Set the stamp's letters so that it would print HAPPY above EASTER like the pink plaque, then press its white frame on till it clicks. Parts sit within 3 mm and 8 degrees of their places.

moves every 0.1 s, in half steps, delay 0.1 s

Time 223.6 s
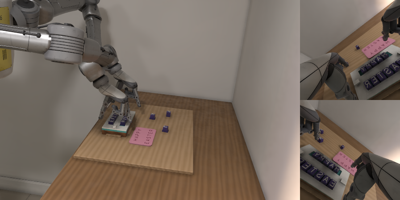C520 R476629546498600498599502487071t509490633i517608636m507547580r489543571e443544467 L482628592498600500401498511074t509510633i516388634m507453580r489457571e422523655

R491456469 L501454510
R488454458 L501454514
R487454448 L501454517
R488456442 L503456518
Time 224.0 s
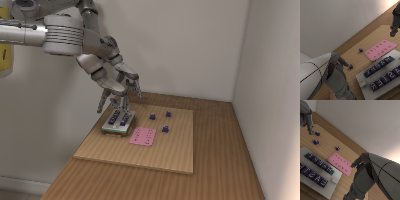C520 R474620539498600499599502487071t509490633i517608636m507547580r489543571e443537460 L483619595498600500401498511074t509510633i516388634m507453580r489457571e415518657

R487460439 L504460521
R487466439 L505466519
R486470441e490480443 L503470518
R487474443 L503474518
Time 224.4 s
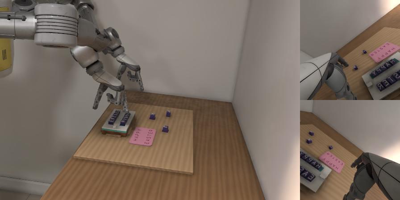C520 R472611526498600499599502487071t509490633i517608636m507547580r489543571e442530447 L484610599498600500401498511074t509510633i516388634m507453580r489457571e407515659

R488478446 L501478517
R491482453 L501484517
R491488460 L501490514
R491492469 L501492510
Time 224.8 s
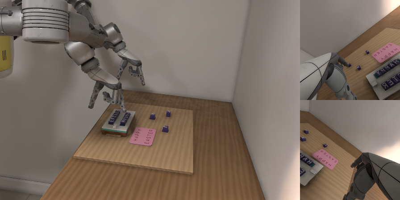C520 R470606515498600499599502487071t509490633i517608636m507547580r489543571e439526435 L485606603498600500401498511074t509510633i516388634m507453580r489457571e402515660

R493496477 L500494507
R495498485 L500494504
R498498492
hold
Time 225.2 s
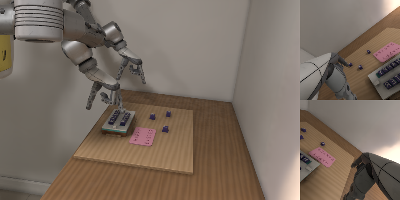C520 R469606510498600498599502487071t509490633i517608636m507547580r489543571e438525430 L485605605498600500401497511074t509510633i516388634m507453580r489457571e401514661

hold
R497498498
hold
hold
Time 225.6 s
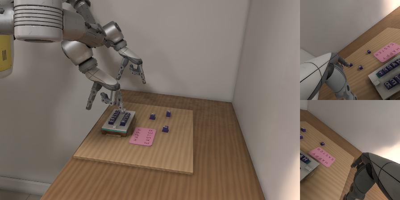C520 R469606510498600498599502487071t509490633i517608636m507547580r489543571e438525430 L485605606498600501401498511074t509510633i516388634m507453580r489457571e401514661

hold
hold
hold
hold
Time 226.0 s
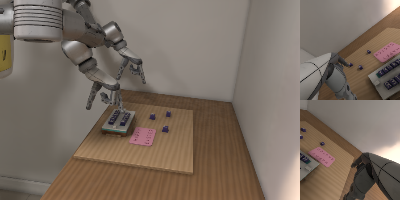C520 R469606509498600498599502487071t509490633i517608636m507547580r489543571e438525430 L485605605498600501401498511074t509510633i516388634m507453580r489457571e401514661

hold
hold
hold
hold
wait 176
done
